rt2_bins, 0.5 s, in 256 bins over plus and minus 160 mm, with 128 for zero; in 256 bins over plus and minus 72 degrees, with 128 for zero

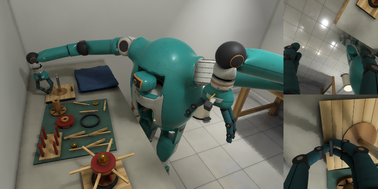R 350 -663 48, -10 6 -99, -86 49 12, 3, tips 0 -10 144, 12 10 146, -12 10 146. L 270 368 367, 0 0 -100, 0 -100 0, 126, tips 0 75 145, 12 -74 147, -12 -74 147. Base. Camera 769 502 792, -63 -53 -57, -66 75 4

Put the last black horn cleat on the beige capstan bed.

0 128 128 127 128 128 128 255 128 124 130 128 132 130 128 131 130 128 128 128 128 128 128 0 128 128 128 128 128 128 128 128 128 128 128 128
